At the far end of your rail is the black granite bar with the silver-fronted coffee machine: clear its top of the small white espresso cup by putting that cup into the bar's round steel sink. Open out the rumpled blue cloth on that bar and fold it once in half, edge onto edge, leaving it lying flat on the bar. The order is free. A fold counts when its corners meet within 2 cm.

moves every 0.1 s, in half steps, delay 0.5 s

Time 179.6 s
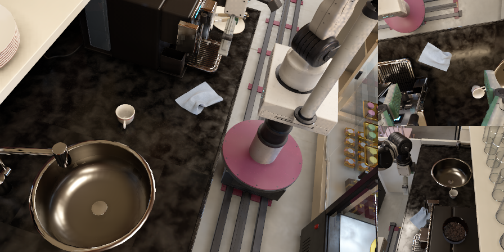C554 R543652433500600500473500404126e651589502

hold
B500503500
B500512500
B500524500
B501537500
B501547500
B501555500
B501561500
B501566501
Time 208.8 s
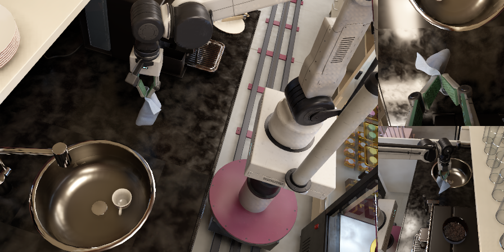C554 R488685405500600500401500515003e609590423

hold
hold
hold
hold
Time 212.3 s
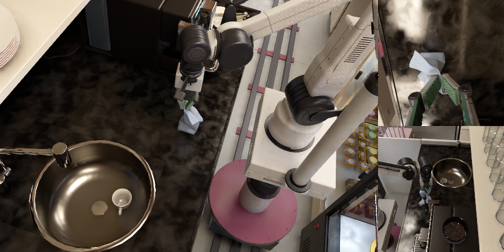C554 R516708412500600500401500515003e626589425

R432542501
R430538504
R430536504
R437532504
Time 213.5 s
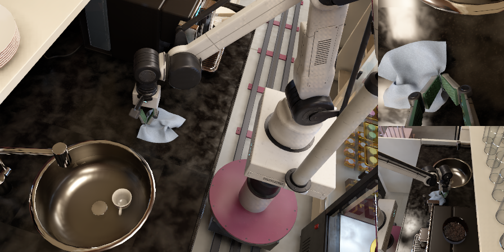C554 R487727412500600500401500515003e587594421

hold
hold
hold
hold
R500498500
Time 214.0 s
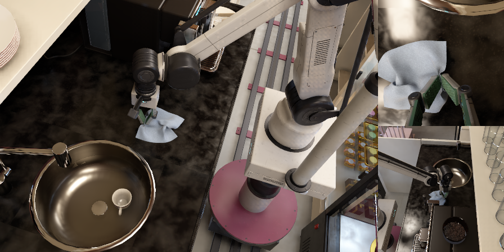C554 R487727412500600500401500515008e587595421

R500486500
R502468499
R505442496
R512422490500500500535
R528412473
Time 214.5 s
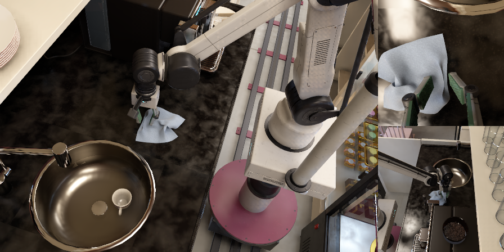C554 R487727412500600500401500515030e587595421

R545412455498498501540
R557420446498498501540
R561432445498500501540
R551448452500500500530
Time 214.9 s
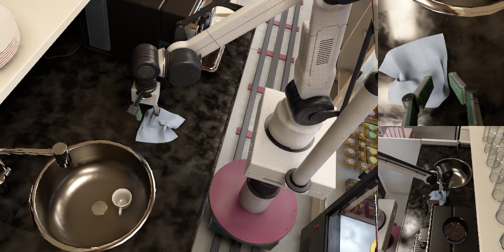C554 R488720412500600500401500515032e592593422

R539462463
R524478476
hold
hold
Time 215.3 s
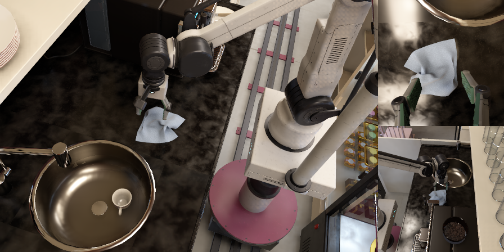C554 R495707405500600500401500515084e606590422

R500498500
hold
hold
R503504503500490500497
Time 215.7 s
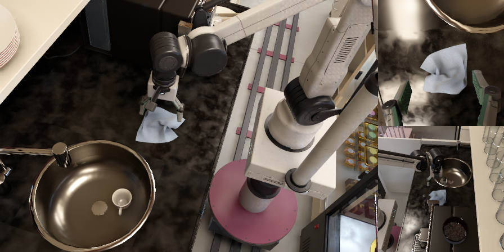C554 R500702400500600500401500515100e613589423

R507510504500478500500
R515520508500458500494
R520526513500442500487
R525532515500430500500
R528536517500420500493
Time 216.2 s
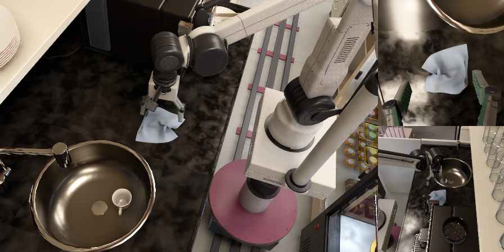C554 R500702400500600500401500514097e613589423

R528538519500416500500
R528538519500414500492
R531538520500414500500
R531538520500412500492
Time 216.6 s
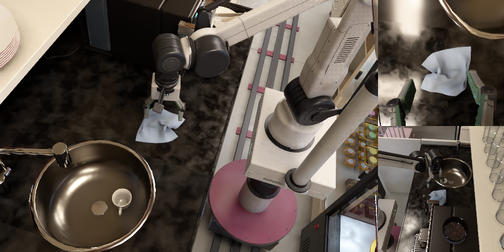C554 R503706402500600500401500487084e614589423

R528538519500412500500
R526538517500414500495
R523538516500422500500
R520540513500434500500
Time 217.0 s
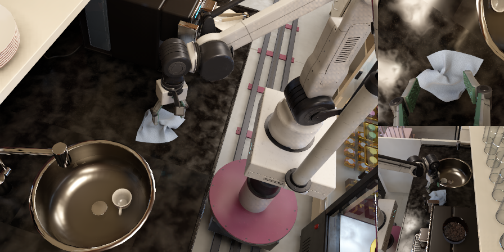C554 R507711404500600500413500450070e615589423

R515552510502454499500
R510560507
R506560505
R504548501500496500512
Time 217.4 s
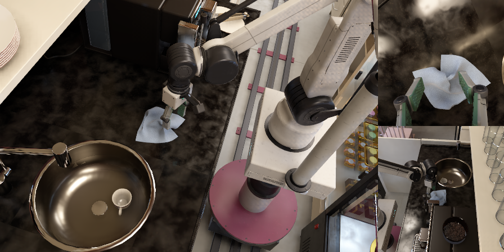C554 R511717407500600499446499416059e615589423

R506532498
R507518496500496500523
R509508495
R511506495499494498514
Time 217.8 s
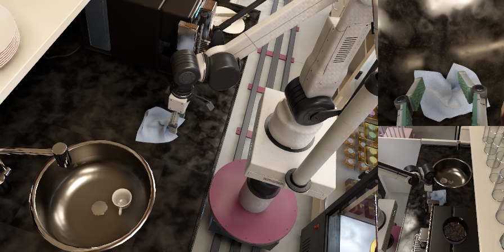C554 R514725409500600500468500405059e609590423

R513506494499494498500
R512506492500494500519
R512506492500494500500
R510508493500494500518
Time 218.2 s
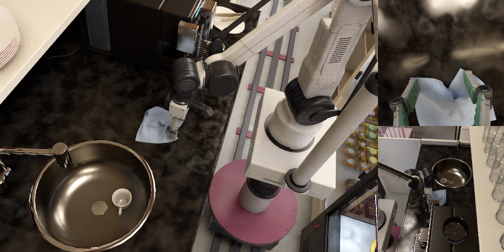C554 R515730408500600500470500405083e606590422

R511508495500494500500
R513508494
R516506491500496500500
R521504487
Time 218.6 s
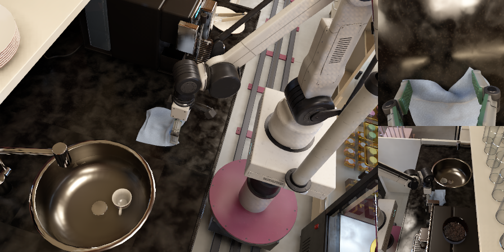C554 R517731407500600500473500404108e607590422

R527504484
R530504481
R530504481
R528502481
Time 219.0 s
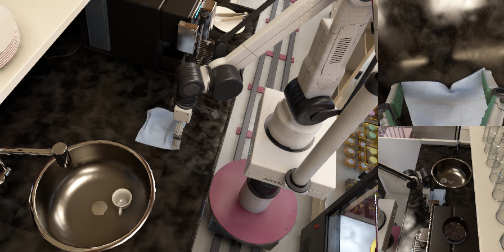C554 R518732407500600500475500403121e607590422

R519488488
R512468492500500500497
R501440496500504500496
R493420496500512500495
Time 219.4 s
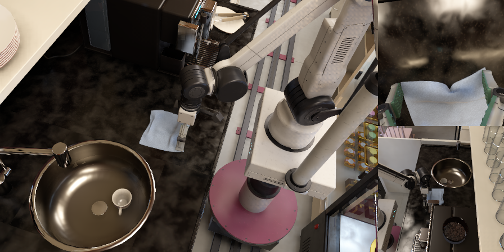C554 R522732404500600500476500403121e610590422

R483414492500534500500
R478418488500556500494
R471424486498572501500
R466426485498578501494
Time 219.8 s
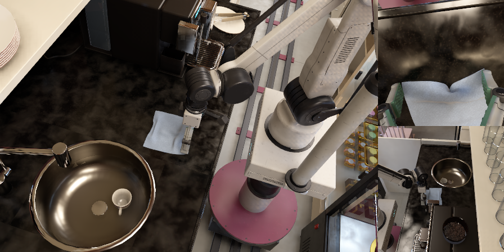C554 R525728402500600500476500403117e616589423

R466430485498578501500
R468436484500572500500
R473450487500558500500
R481462491500544500500
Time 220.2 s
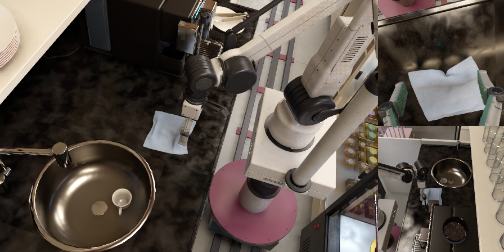C554 R522717401500600500458500409107e625589425

R488478495500526500500
R495488497500514500497
hold
hold
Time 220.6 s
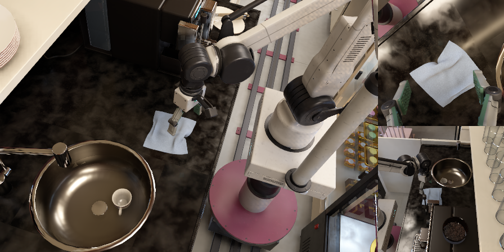C554 R517706398500600500426500433102e627589426

hold
hold
hold
hold
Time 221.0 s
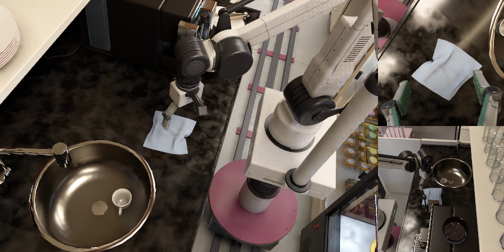C554 R515702398500600500416500445099e627589426

R504510501500488500500
R509522504500474500500
R517540508500454500500
R524554512500438500500
R531568514500424500500
R534574515500416500497
R532574516500418500500
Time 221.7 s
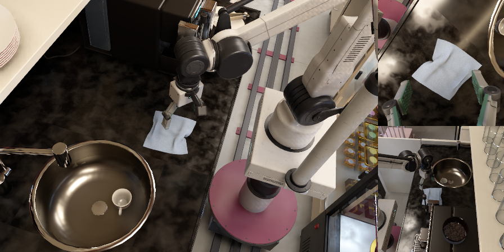C554 R516703398500600500418500443099e627589426

R527570513500426500500
R521572508500448500500
R514574504
R507568504
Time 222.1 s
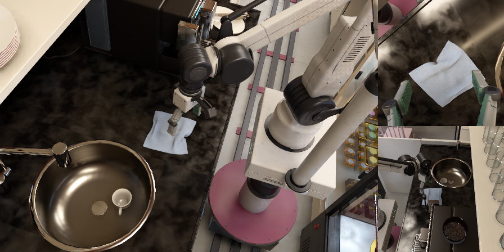C554 R519711399500600500441500420099e625589425

R502554501500496500509
R502534499
R501520498500498500517
R499510496
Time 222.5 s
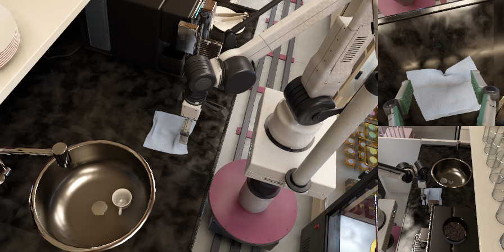C554 R523723401500600500474499403096e619589424

R498508494500498500508
R498508494
R498508494
hold
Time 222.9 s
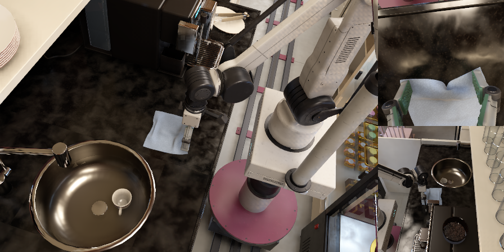C554 R524731401500600499477499403113e613589422

R499502498
R499486498
R498466499500502500497
R493442498500512500500
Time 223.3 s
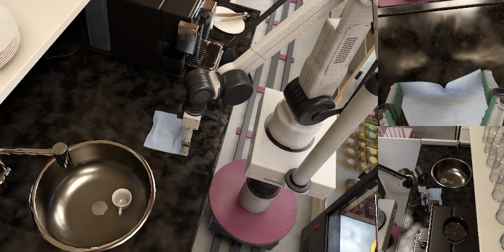C554 R524732401500600500478500402121e611589422

R488428495500524500496
R481430491500546500500
R476440490500566500497
R471448488500580500500
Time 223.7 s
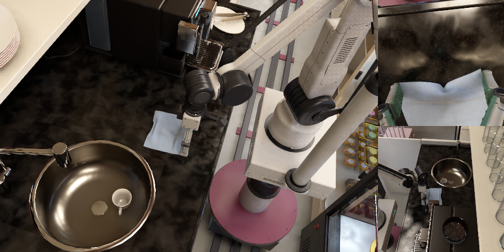C554 R524731400500600500478500402121e613589422

R469452486500588500496
R466454485500590500500
R466454485498590501496
R466454485498590501500
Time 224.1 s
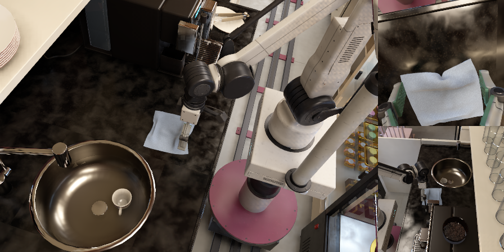C554 R521720399500600500459500409112e620589424

R467454487500590500497
R469456486500586500500
R469460488500580500500
R474468491500566500500
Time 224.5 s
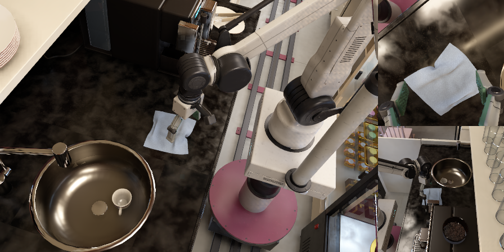C554 R517713397500600500426500433106e621589424

R481476493500550500500
R488486495500530500500
R495492497501516502500
hold
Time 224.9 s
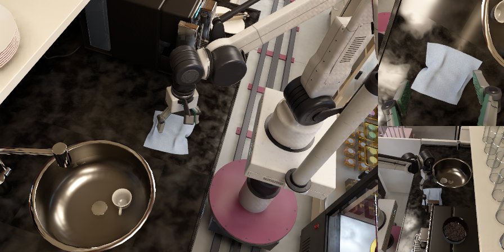C554 R512706395500600500403500475101e620589424

hold
hold
hold
R504504501500490500495
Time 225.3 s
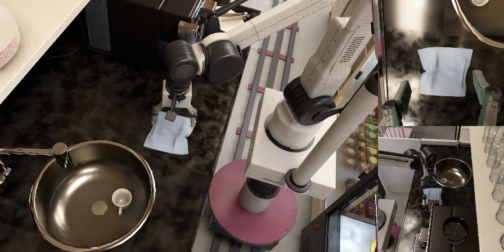C554 R509703394500600500400500501101e619589424

R509510504500478500487
R516518506500460500500
R521526508500444500485
R528532509500430500500
R531536512500422500488
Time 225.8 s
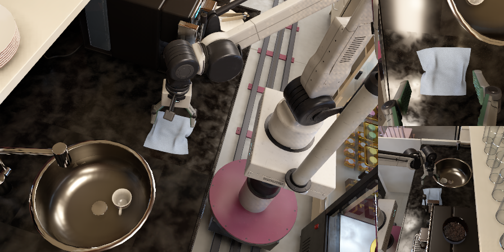C554 R509702394500600500400500503101e620589424

R532538511500416500500
R535538513499414498487
R535538513499414498500
R535538513500414500487
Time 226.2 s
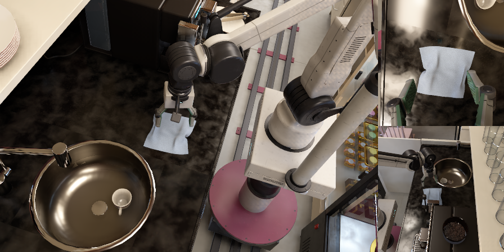C554 R511705395500600500402500481079e621589424

R532538511500414500500
R530538510500416500492
R528540509500424500500
R523542508500436500500
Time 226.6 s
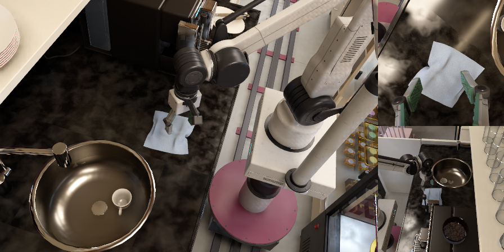C554 R517712397500600500423500436060e622589425

R519552507502458499500
R512560505
R507556502
R502546501
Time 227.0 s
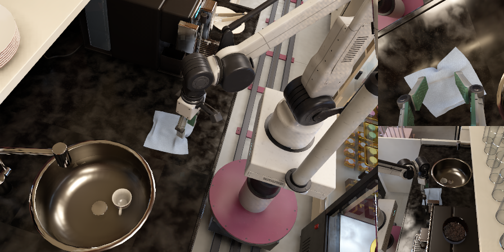C554 R522718399500600499459499409045e623589425

R502528499
R500516500
R501506498500498500500
R503504497500498500507
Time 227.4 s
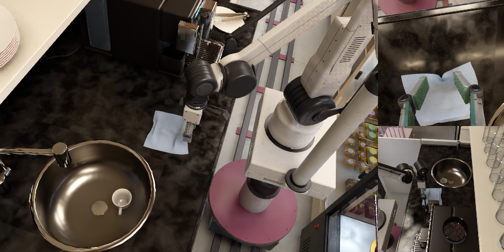C554 R524725400500600500476500403045e617589423

R505504494
R507504494500498500515
R507504494
R507504494500498500509
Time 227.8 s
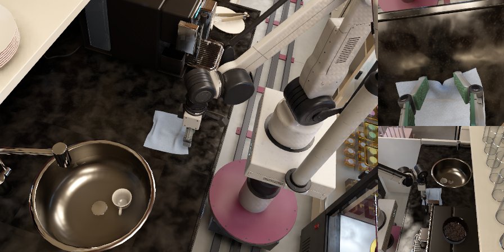C554 R524730400500600500476500403045e614589423

hold
R505504496
R505504496499498498500
R503500497
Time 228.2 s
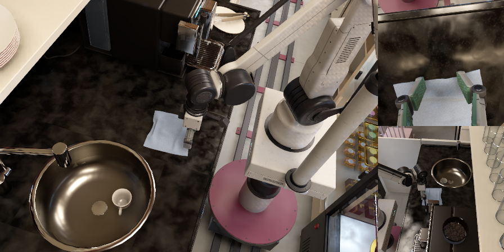C554 R525730399500600500478500403060e614589423

R502484499
R500464500498502501500
R493442498498512501503
R484430496500526500508
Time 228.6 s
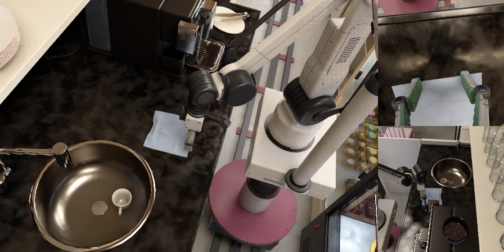C554 R526730398500600500478500402068e614589423

R477434494500548500500
R473444493500568500507
R469452493500582500500
R464458492500588500506
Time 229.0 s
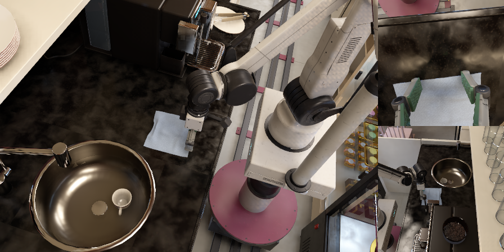C554 R526726398500600500478500403069e619589424

R462458492500590500500
R462460492500590500505
R462458490500590500500
R462460490500590500505
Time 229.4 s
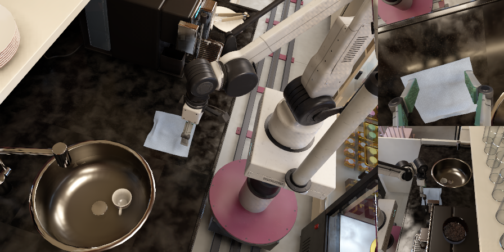C554 R523717397500600500454500411082e623589425

R464460492501588502500
R467464493501580502500
R473470493500566500500
R477478494500550500500
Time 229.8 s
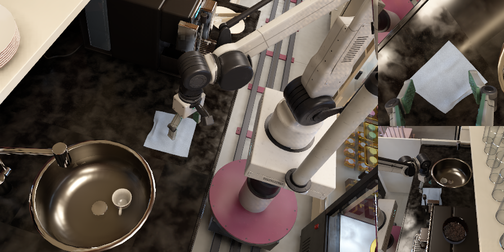C554 R516710396501600500415500448093e622589425

R486488496500530500500
R493494498500516500503
hold
hold
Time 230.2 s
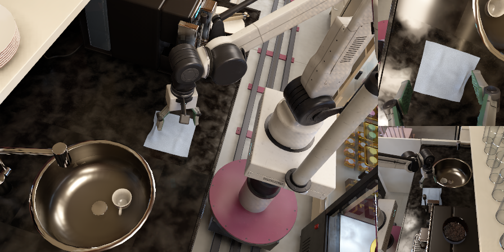C554 R511704394500600500401500489098e621589424

hold
hold
hold
hold
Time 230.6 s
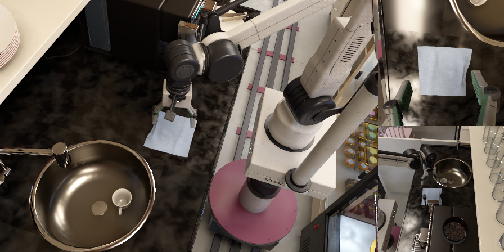C554 R509702394500600500400500503100e620589424

R512510505500504500487
R526522511500508500461
R549542519500514500500
R566558525501520502460
R575570528501524502460
R572576527500524500468
R558580520502518499500
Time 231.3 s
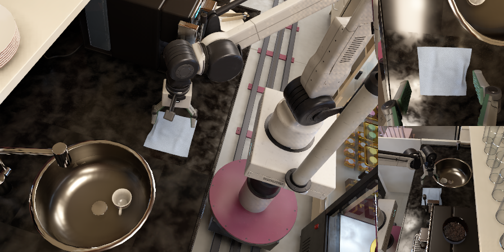C554 R510703394500600500400500504097e620589424

R540580515
R523572508
R512562505
R504550501
